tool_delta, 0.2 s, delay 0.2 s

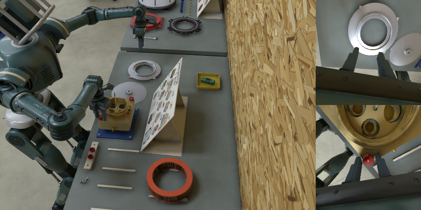R -286 1086 1080, 0 100 0, 89 0 -46, 32. L -111 1047 1624, -2 98 -17, -10 -18 -98, 43. Base. Camera 2019, -1 68 73, 100 1 0

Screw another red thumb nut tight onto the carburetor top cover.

R500500500500500501468 L500500500 B500500500
